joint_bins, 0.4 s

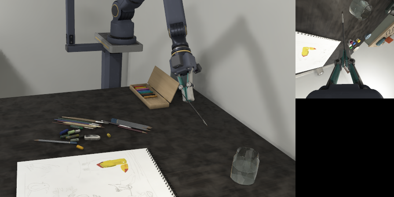R joints -14 46 -18 91 -141 -3 -153, 736 -8 226, 67 -11 -74, 66 55 51, 2. Camera 1597 -556 643, -83 40 -39, 40 91 7

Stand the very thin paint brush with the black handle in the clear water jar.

101 152 105 95 116 142 118 7
